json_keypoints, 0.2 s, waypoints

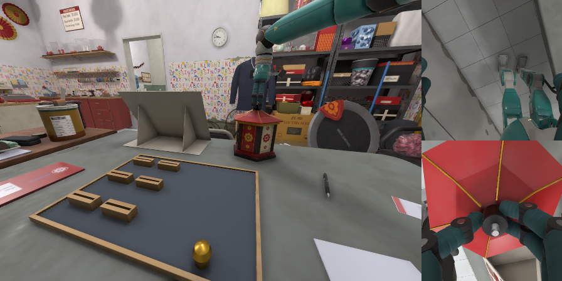R 441 -627 210, 0 2 -100, -30 95 2, 17, tips 0 -16 145, 12 16 146, -12 19 147. L 426 236 332, 0 0 -100, 0 -100 0, 126, tips 0 75 145, 12 -74 147, -12 -74 147. Base. Head -46 20. Camera 168 -67 272, 66 -67 -34, -72 -70 0
{"right": {"points": [440.6, -628.9, 330.2, 446.0, -644.1, 209.9, 435.0, -609.2, 210.6], "thumb": [0.0, -16.4, 144.9], "index": [11.5, 15.8, 145.9], "middle": [-11.5, 18.7, 146.7]}, "left": {"points": [425.9, 236.5, 452.3, 425.9, 163.2, 332.4, 425.9, 309.3, 332.1], "thumb": [0.0, 75.1, 145.4], "index": [11.5, -74.1, 146.5], "middle": [-11.5, -74.1, 146.5]}, "base": [0.0, 0.0, 0.000], "head": [-0.799, 0.347]}

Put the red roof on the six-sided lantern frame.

{"right": {"points": [440.6, -628.7, 330.6, 446.5, -645.4, 210.2, 434.5, -607.4, 211.0], "thumb": [0.0, -18.4, 144.9], "index": [11.5, 18.8, 145.9], "middle": [-11.5, 20.7, 146.7]}, "left": {"points": [426.0, 236.4, 452.0, 426.1, 163.0, 332.2, 426.1, 309.1, 331.8]}, "base": [0.0, -0.1, 0.000]}
